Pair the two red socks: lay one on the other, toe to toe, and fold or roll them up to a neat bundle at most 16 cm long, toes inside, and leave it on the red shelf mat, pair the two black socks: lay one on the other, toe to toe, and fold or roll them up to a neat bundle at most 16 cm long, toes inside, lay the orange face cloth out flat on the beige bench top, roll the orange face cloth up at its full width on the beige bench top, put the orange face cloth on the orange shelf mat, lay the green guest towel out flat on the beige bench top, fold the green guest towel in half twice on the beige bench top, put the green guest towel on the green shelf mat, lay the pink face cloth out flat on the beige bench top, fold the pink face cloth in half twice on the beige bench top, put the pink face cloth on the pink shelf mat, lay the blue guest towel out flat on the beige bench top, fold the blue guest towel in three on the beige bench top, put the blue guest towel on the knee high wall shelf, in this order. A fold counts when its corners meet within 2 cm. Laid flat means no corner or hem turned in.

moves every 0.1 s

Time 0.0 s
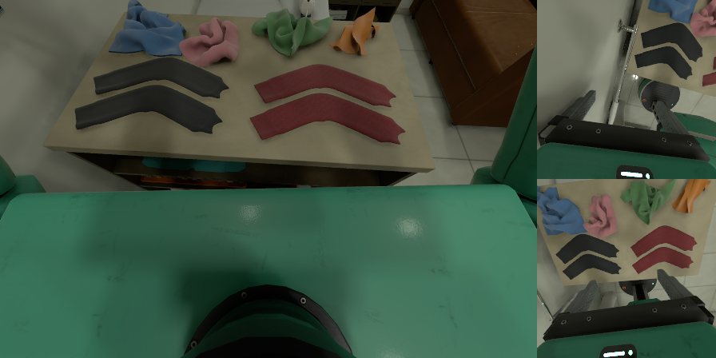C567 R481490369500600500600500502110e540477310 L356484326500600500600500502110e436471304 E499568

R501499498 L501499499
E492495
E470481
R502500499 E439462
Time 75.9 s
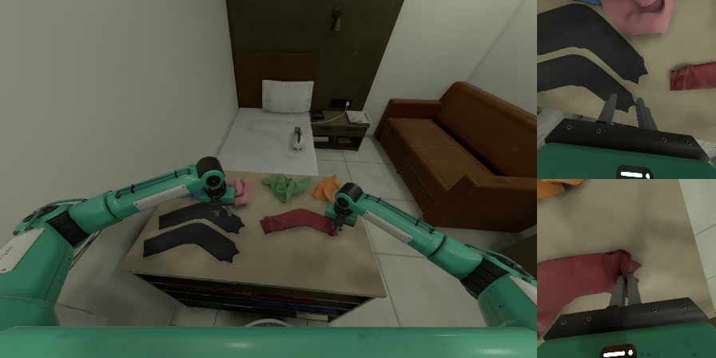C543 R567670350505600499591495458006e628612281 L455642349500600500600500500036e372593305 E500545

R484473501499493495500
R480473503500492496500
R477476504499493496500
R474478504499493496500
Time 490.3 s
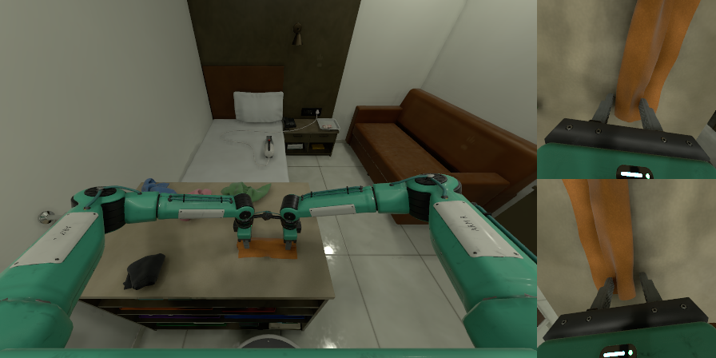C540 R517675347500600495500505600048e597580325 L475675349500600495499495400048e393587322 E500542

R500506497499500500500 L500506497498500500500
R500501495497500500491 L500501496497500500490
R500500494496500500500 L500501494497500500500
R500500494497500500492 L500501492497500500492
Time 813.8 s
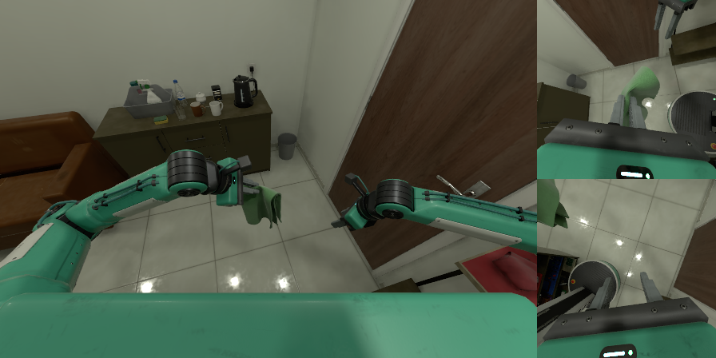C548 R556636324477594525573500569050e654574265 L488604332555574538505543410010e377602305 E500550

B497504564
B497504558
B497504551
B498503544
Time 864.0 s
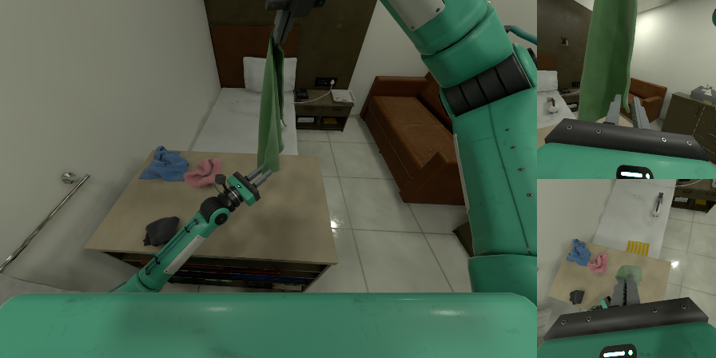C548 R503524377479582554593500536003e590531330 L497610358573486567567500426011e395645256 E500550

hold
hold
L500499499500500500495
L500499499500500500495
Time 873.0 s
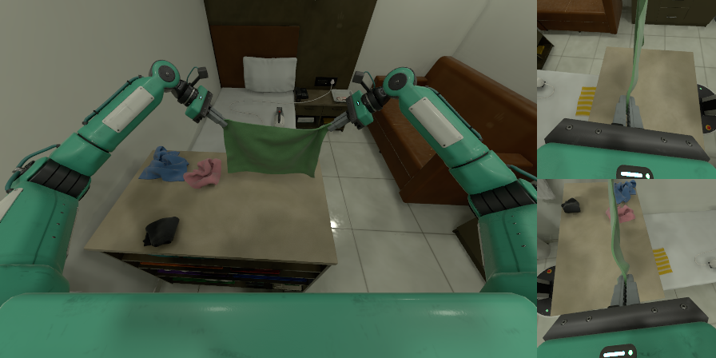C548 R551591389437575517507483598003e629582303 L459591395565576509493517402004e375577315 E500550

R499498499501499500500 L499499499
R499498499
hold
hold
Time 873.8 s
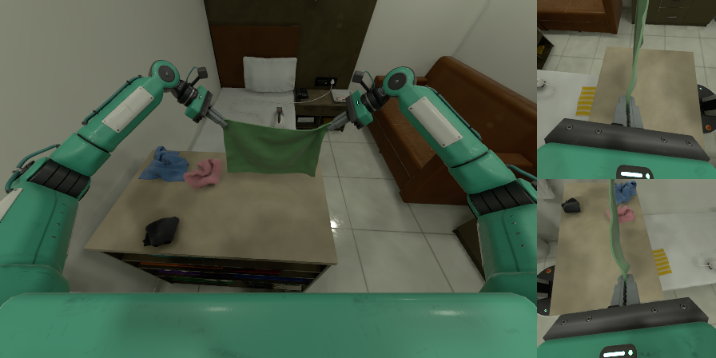C548 R551591389436575517506482598003e629582303 L459591395565576509493517402004e375577315 E500550

hold
hold
hold
hold
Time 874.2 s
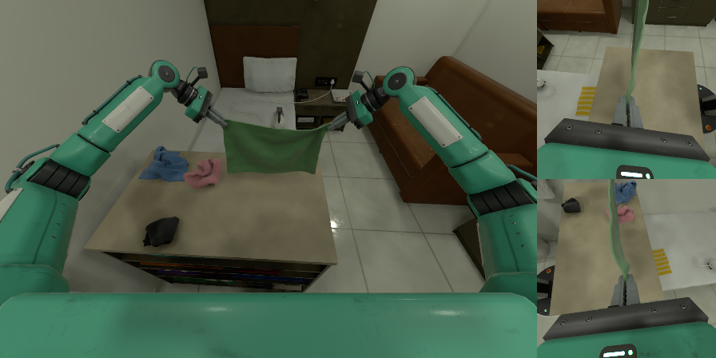C548 R551591389436575517506482598003e629582303 L459591395565576509493517402004e375577315 E500550

hold
hold
hold
hold
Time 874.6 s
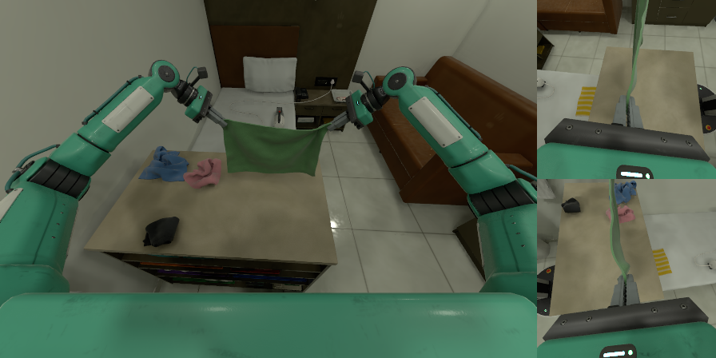C548 R551591389436575517506482598003e629582303 L459591395565576509493517402004e375577315 E500550

hold
hold
hold
hold
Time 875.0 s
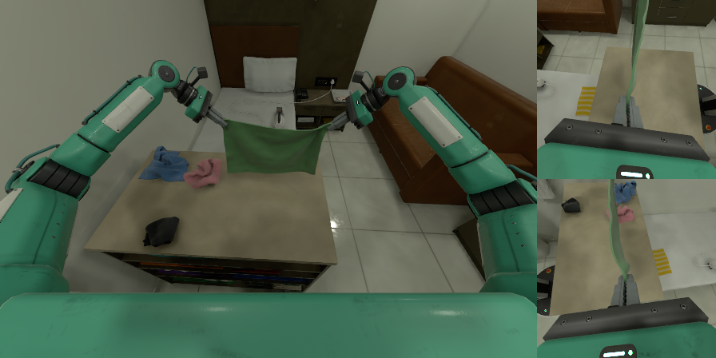C548 R551591389436575517506482598003e629582303 L459591395565576509493517402004e375577315 E500550

hold
hold
hold
hold
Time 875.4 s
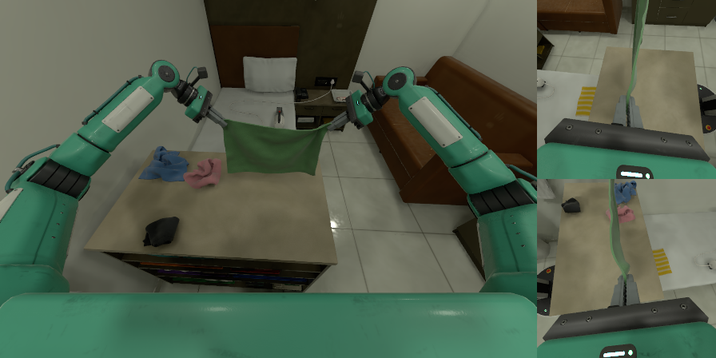C548 R551591389436575517506482598003e629582303 L459591395565576509493517402004e375577315 E500550

hold
hold
hold
hold
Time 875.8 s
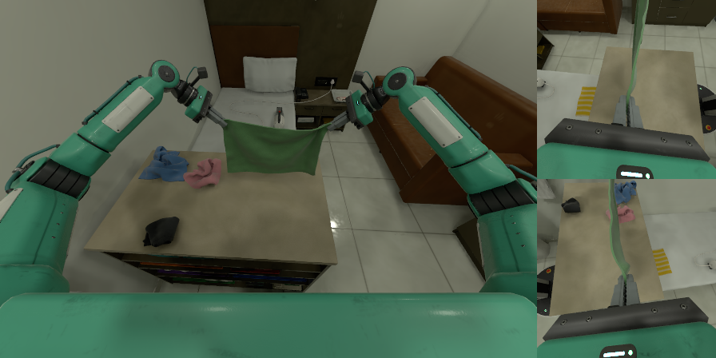C548 R551591389436575517506482598003e629582303 L459591395565576509493517402004e375577315 E500550

hold
hold
hold
R501500511 L500501511
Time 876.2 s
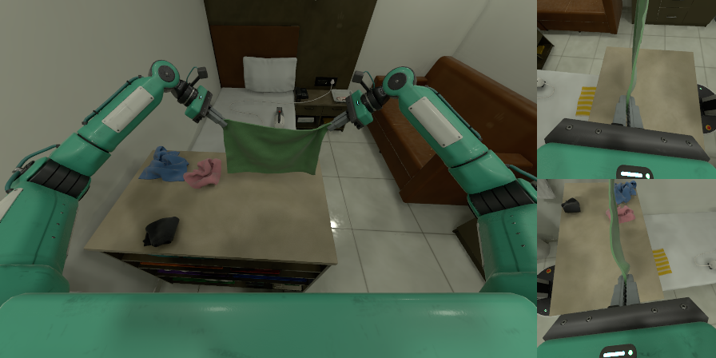C548 R551591390436575517506482598003e629582303 L459591396565576509493517402004e375577315 E500550

R502502523 L501502523
R502503529 L502503529
R502503529 L501503529
R502501528 L501501528501500500500e524491517
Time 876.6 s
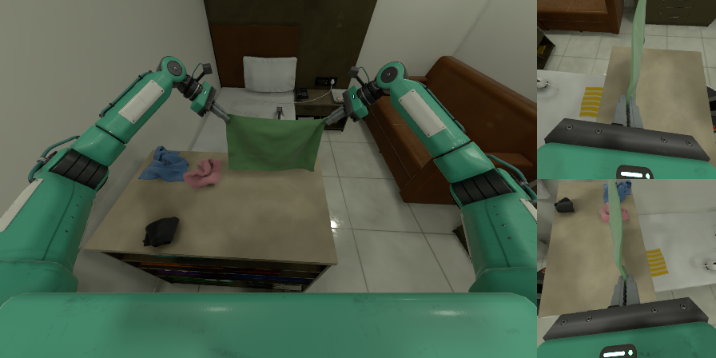C548 R552592402436575517506483598003e622581310 L459592408565576508493517402004e384576320 E500550

R502501525e481492518 L501500526e524490516
R502503521 L500503521
R502506515 L500506515
R501511504 L500511504
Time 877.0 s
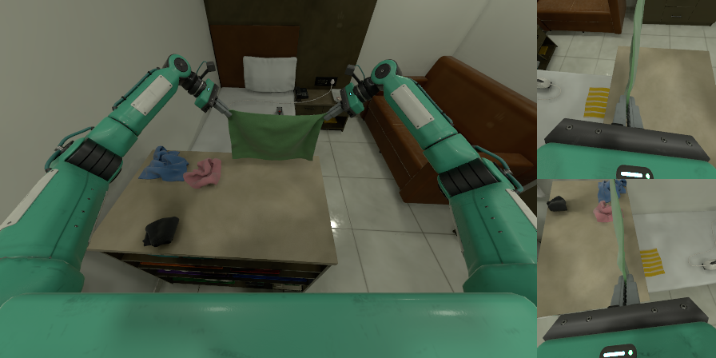C548 R553595411436575517506483598003e616579315 L460594417565575509493517402004e392572326 E500550

R500514493 L499515493
R499517483 L497518483
R498518478 L497519478
R498518476502499499500 L498519476502501501500
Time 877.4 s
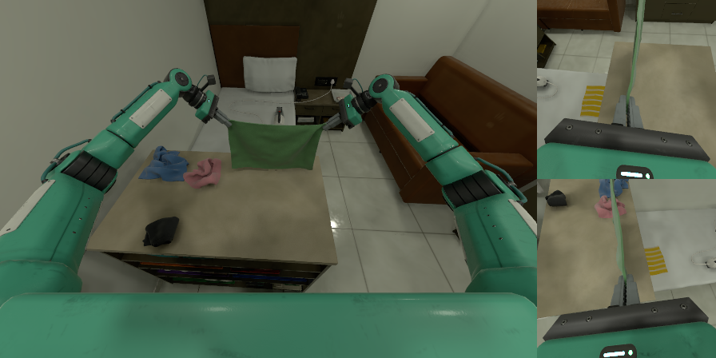C548 R552603404437575518506482598003e620584311 L459603410565576509493518402004e387578322 E500550

R498517477503498497500 L499517477504502502500
R498515477504497497500 L498515478505502502500
R498515477505497497500 L498515478505502502500e484508486
R499515477505498497500 L498515477505503502500
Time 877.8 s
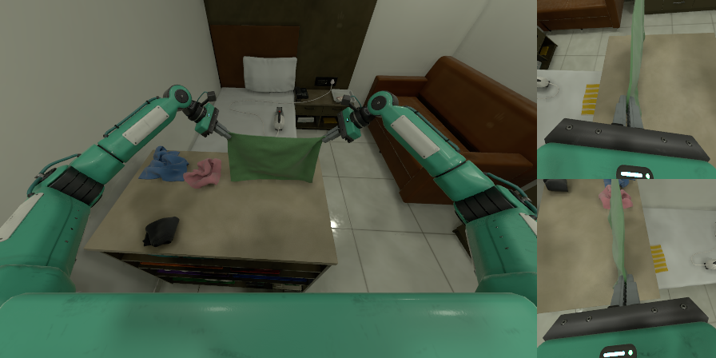C548 R551610395440577521502475597003e626589303 L458610401562577513490525404004e378584315 E500550

R499516476504497497500 L498515476505503502500
R499517475505497497500 L499518475506503503500
R499519474506497496500e514504481 L499520474506503504500
R499520472507496496500 L499521472506503503500
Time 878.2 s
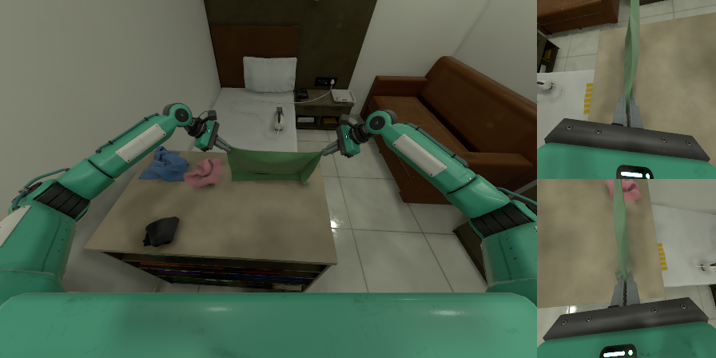C548 R551618384443578525496467594003e632591295 L458619390559579517484532407004e371588307 E500550

R499521472507496496500 L498522471507504503500
R498522471506497496500 L498522471507504503500
R497522471506497496500 L498522471507503503500
R497522472506496496500 L498522471507503503500
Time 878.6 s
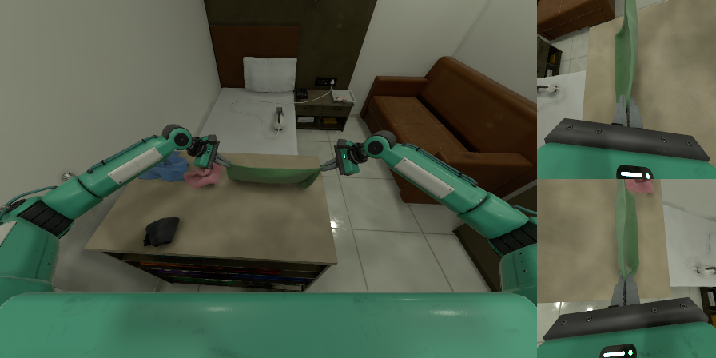C548 R550628372447579530489459591003e638593285 L457629378557579523478541412004e364592298 E500550

R498523472506496495500 L498522471507504503500e487503482
R499523472507497495500 L498522471506504504500
R499521472507497496500 L498521471506503504500
R499521471506496496500 L498520472507503503500
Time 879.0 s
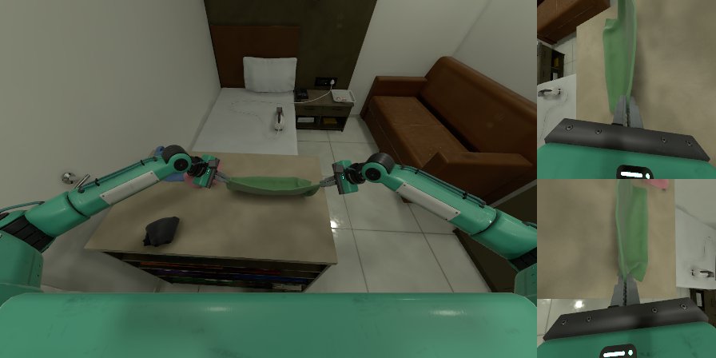C548 R549638361450579535482451585003e642594276 L456638366553580528471548417004e358593290 E500550

R499522471506496496500 L498520472507503503500
R499521472507497496500 L498521471507503503500
R498520472507497496500 L499520471507504503500
R498519471506497496500 L498519472507504504500
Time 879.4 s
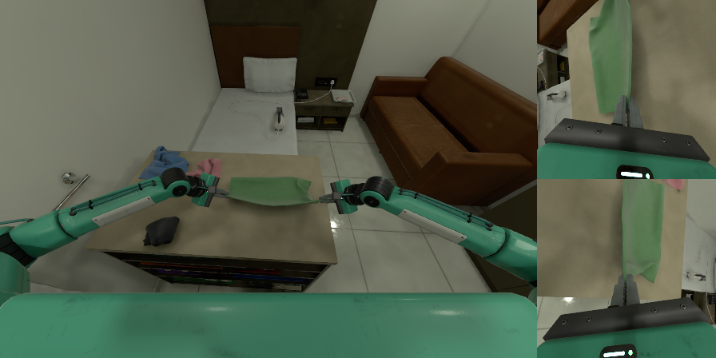C548 R549646350453579539476445580003e645595268 L456646356552579533465555424004e354595281 E500550

R498519471506497496500 L498520472507503504500
R498519472507497495500 L498520472507503503500
R497520472507496495500 L498520472507503503500
R498519472506496496500 L498519473507503504500
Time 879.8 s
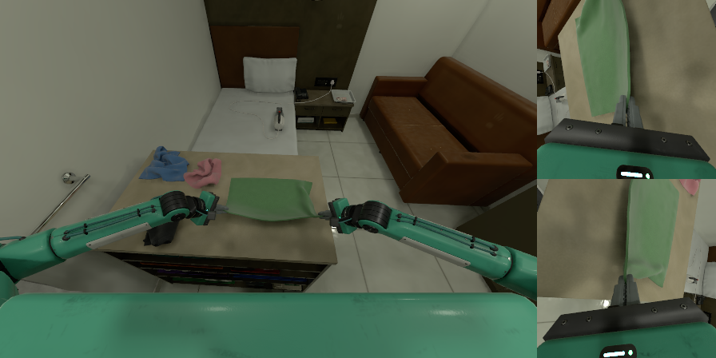C548 R548656337456578545467439572003e647597261 L455656343549578540458561433004e351597273 E500550

R498518473506497496500 L499518473507503503500
R499516474506498496500 L499516473506503503500
R498514475506497497500 L498515474505503503500
R499513476505497497500 L499513476505503502500
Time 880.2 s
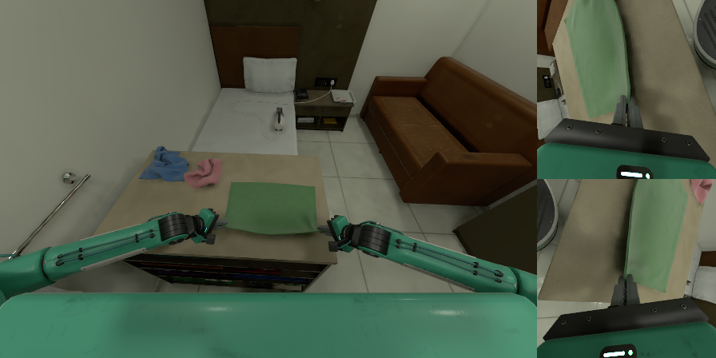C548 R547662328458576550462436566003e648599253 L454663333547576544453564439004e349599265 E500550

R498512477504498497500 L499512478505502502500
R499507485 L499507486
L500502494
R500500500
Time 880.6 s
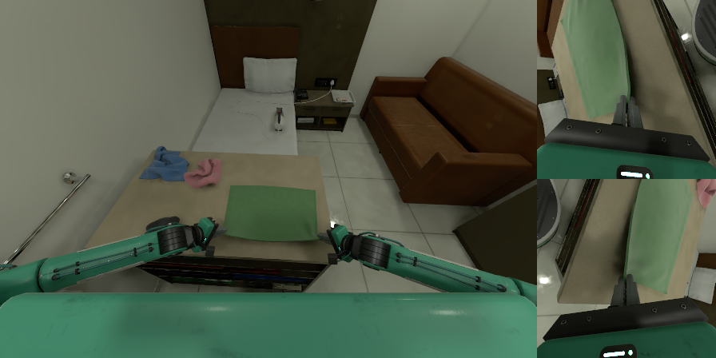C548 R547666322459575552459434563003e648600249 L454666328547575547451566443004e348601261 E500550

hold
hold
R500499499501499500500
hold
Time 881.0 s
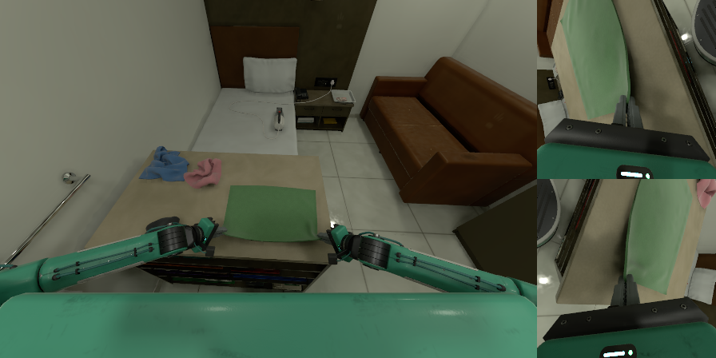C548 R547666322459575552458434563003e647600249 L454666328547575546451566443004e348601261 E500550

hold
R501502493501500499500 L498502494501500501500
R501504488502500499500 L497504488502501501500
R502505485502499499500 L496505485502501501500
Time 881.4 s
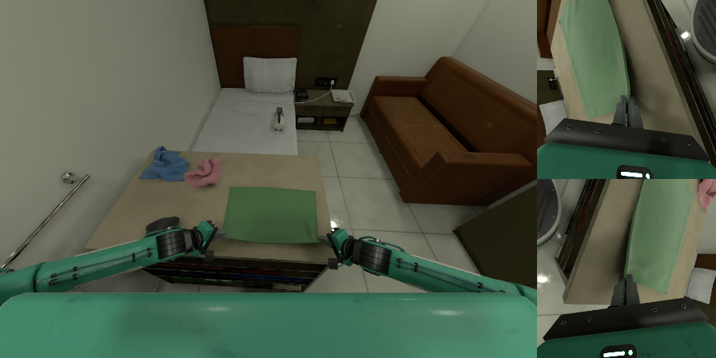C548 R547667318460575553458434562003e648600247 L453667324547575547450566444004e348601259 E500550

R502505485502499499500 L496505485
R502505486502499499500 L497506486501501501500
R501505487502499499500 L497506486502501501500
R501505487 L497504486
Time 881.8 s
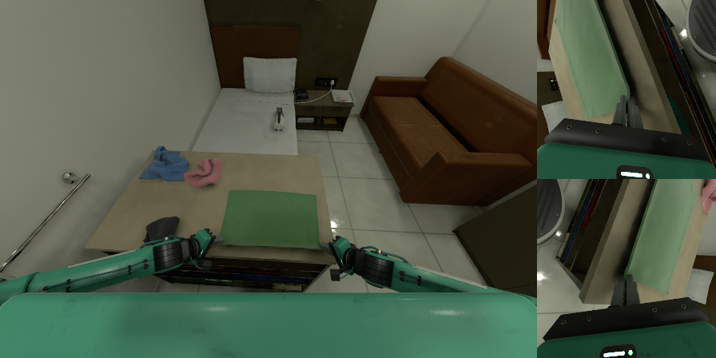C548 R548670313460574554456433559003e648600243 L452670319546574548449567446004e347600255 E500550

R501504486 L497502486
R501502486 L497502486
R501502488 L497502488
R501501492 L498501492
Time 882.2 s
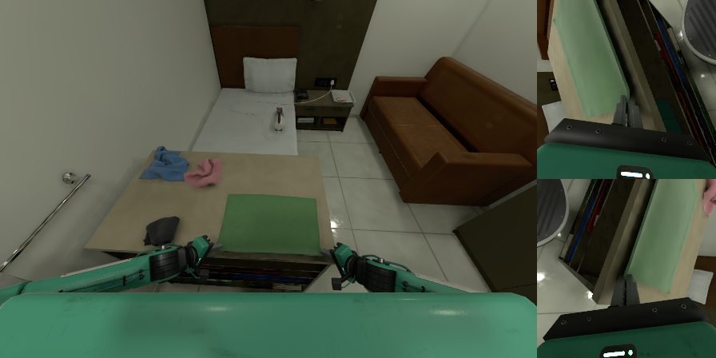C548 R548671308460574554456433559003e649599240 L451671314546574549449567446004e346599251 E500550

hold
R501500499
hold
hold
R502500497 L499499497
